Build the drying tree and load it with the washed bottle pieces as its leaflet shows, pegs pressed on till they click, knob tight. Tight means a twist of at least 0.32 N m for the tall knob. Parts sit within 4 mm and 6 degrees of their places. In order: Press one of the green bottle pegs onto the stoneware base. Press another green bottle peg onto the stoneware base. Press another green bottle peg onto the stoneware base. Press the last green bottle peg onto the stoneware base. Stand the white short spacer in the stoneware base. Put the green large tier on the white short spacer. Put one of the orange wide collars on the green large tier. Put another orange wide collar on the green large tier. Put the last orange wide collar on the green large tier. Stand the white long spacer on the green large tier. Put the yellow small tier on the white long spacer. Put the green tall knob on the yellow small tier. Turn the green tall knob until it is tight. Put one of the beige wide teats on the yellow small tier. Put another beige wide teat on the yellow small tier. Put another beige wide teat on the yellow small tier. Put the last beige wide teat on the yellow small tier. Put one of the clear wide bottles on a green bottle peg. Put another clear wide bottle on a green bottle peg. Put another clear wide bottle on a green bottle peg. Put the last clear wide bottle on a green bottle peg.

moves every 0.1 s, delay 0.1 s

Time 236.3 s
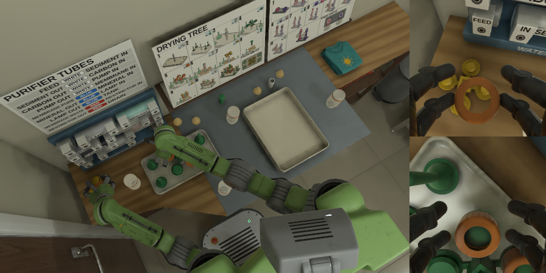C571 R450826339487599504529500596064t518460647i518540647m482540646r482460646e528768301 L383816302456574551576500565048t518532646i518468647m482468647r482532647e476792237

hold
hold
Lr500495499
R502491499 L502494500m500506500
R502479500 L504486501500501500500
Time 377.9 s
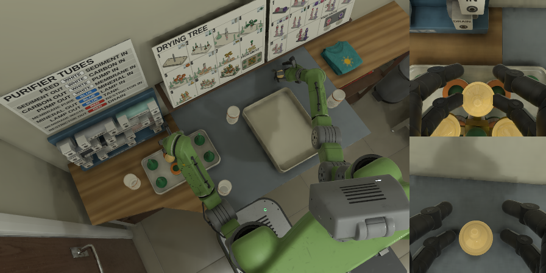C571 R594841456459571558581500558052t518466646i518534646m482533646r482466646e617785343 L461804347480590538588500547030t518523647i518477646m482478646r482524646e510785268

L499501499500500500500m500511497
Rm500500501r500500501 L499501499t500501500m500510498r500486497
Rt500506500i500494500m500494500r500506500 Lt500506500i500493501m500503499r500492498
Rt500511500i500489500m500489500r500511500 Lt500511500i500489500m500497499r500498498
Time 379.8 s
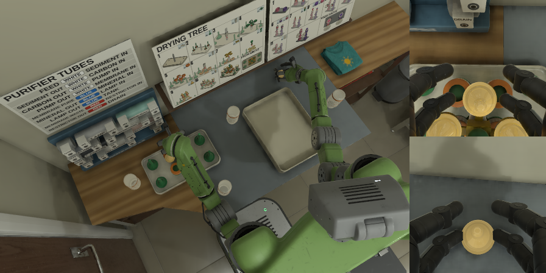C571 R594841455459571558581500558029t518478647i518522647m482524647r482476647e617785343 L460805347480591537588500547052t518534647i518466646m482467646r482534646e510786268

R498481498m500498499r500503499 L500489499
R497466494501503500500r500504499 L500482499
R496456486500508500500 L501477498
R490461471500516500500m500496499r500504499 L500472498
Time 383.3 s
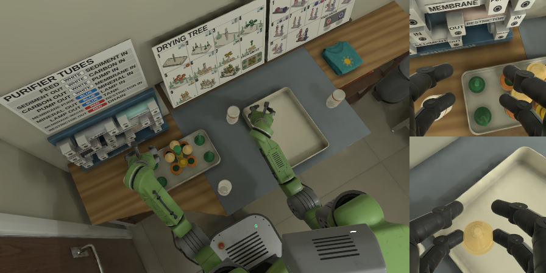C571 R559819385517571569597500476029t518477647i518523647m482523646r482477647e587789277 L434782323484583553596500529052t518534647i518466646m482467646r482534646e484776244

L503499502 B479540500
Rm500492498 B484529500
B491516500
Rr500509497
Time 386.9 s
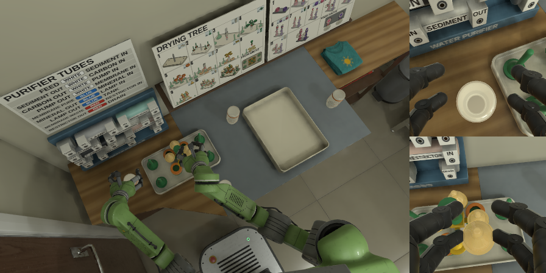C571 R477785330471571564591499541029t518477647i518523647m482523646r482477647e557776258 L415809310493574566599500510070t518543647i518457646m482457646r482543646e472791220

R480532494500495501500
R494525497
R501515498m500489498 L502498499
hold
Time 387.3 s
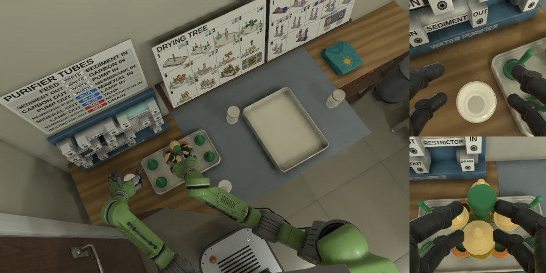C571 R469797328467571563589500546032t518477647i518525647m482523646r482477646e553783258 L415809310493574566599500510070t518543647i518457646m482457646r482543646e472791220

R501500500500499500500i500497500
Ri500497499
Ri500496499m500488497
hold
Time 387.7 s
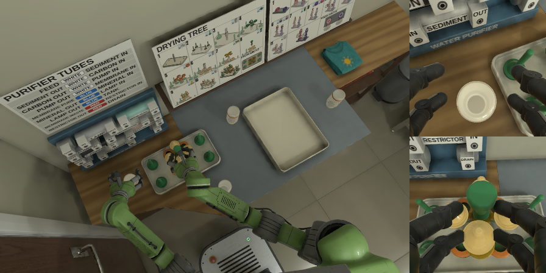C571 R470797328467571562588500547031t518477647i518524647m482524647r482478646e554784258 L415809310493574566599500510070t518543647i518457646m482457646r482543646e472791220

Ri500496499m500488496r500511497
L502499500
Ri500495499 L502498500
Rm500488496r500511497
hold
Ri500495499r500511497
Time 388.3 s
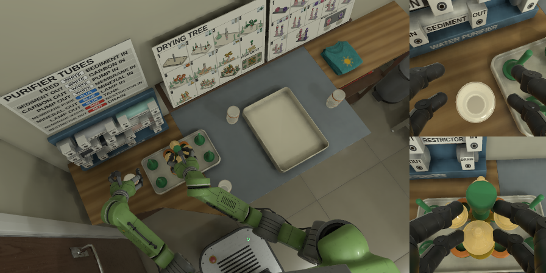C571 R470797328467571562588500547030t518477647i518524647m482523647r482477646e554784258 L415809310493574566599500510070t518543647i518457646m482457646r482543646e472791221

hold
R501500499500502500500m500488496
R503500498500505501500i500494499
R504502497500506500500
R504505497500506500500
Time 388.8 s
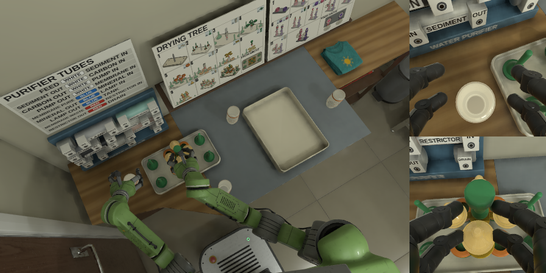C571 R470798328469571564590501543028t518477647i518521646m482523646r482477647e553784258 L415809310493574566599500510070t518543647i518457646m482457646r482543646e472791220

R504508498i500499500
R503509499i500503501
R503509500i500504501
R502509500m500488497
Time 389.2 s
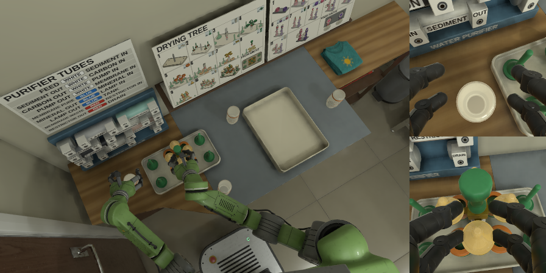C571 R471802327472571565592500539027t518477647i518521647m482523646r482477647e554785257 L415809310493574566599500510070t518543647i518457646m482457646r482543646e472791220

R502507499
R503503499
hold
R502499500
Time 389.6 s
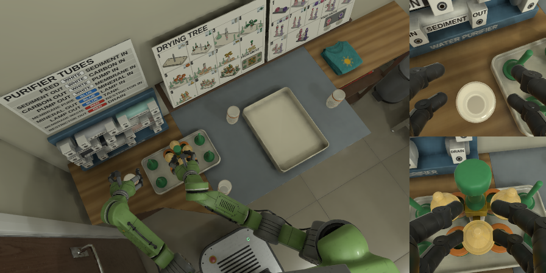C571 R471804327472571565592500539029t518477647i518522647m482523647r482477647e555786256 L415809310493574566599500510070t518543647i518457646m482457646r482543646e472791220

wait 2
Rr500512497
hold
R503499500
hold
R503499500r500513496
hold
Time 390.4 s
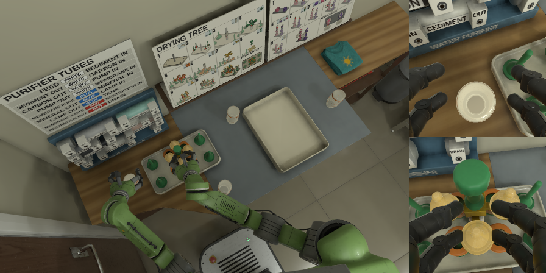C571 R472803327472571565592501539029t518477647i518522647m482522647r482476647e555786257 L415809310493574566599500510070t518543647i518457646m482457646r482543646e472791220

hold
Rt500497500i500504500m500493497r500511496
Rt500491500i500509500m500500498r500504497
Rt500489500i500511500m500504498r500500497
Rm500506499r500499498
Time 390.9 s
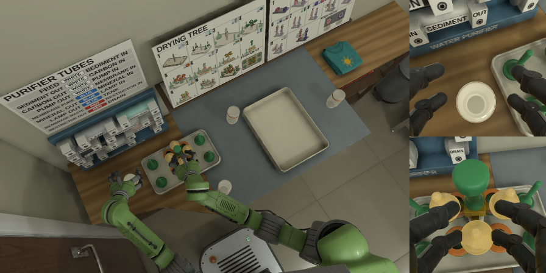C571 R472804327472571565592500539041t518471647i518528647m482523646r482475646e555786256 L415809310493574566599500510070t518543647i518457646m482457646r482543646e472791220

Rm500508500r500498499
Rm500508502r500497500
Rm500506502r500497500
Rm500504501r500495501
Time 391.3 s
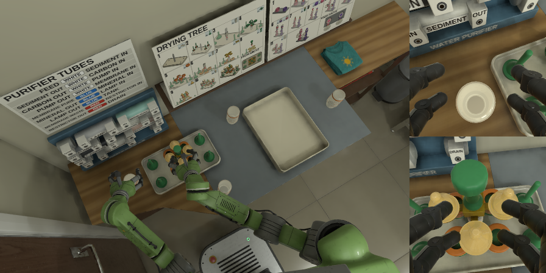C571 R472803327472571565592500539052t518466647i518534647m482532646r482471645e555786257 L415809310493574566599500510070t518543647i518457646m482457646r482543646e472791220

hold
Rr500496501
Rr500498501
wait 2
R501485500
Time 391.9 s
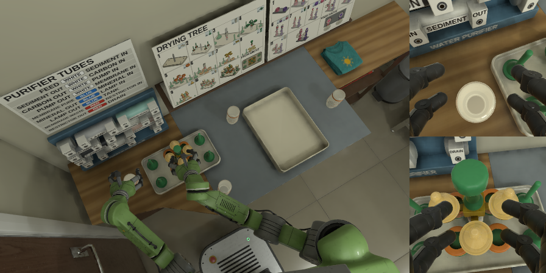C571 R472803327472571565592500539052t518466647i518534647m482534647r482466647e555786257 L415809310493574566599500510070t518543647i518457646m482457646r482543646e472791221

R501469501
R501452502
R503445504
R511450512500498500500
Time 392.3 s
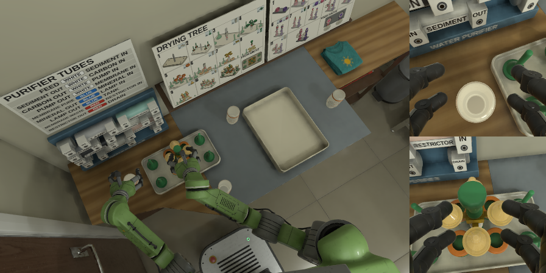C571 R472793328472571565592500540052t518466647i518534647m482534647r482466647e552782258 L415809310493574566599500510070t518543647i518457646m482457646r482543646e472791220

R521465522500495499500
R532487534499493499500
R539505542499491500500 L502499500
R544516546499490500500
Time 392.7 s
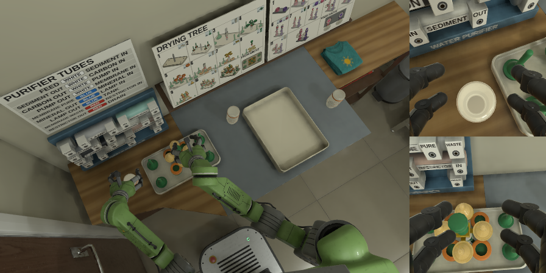C571 R479778336469571563589500545052t518466647i518534647m482534647r482466647e553776263 L415809310493574567599500510070t518543647i518457646m482457646r482543646e472791220

R545518546499489500500
R546519546499490500500
R546520546500490499500
R545519547500490499500e517506524 Le499499501
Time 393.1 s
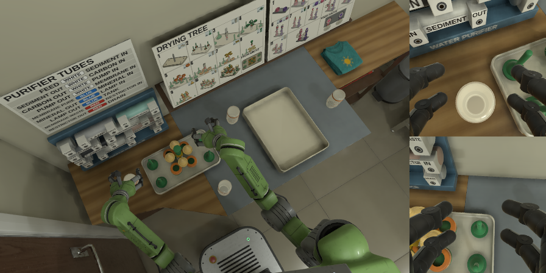C571 R496786355460573556582501558052t518466647i518534647m482534647r482466647e563780269 L415809310493574566599500510070t518543647i518457646m482457646r482543646e472791220

R544518548499489499500
R544518549499489499500
R543518549500490500500
R540521542500491500500
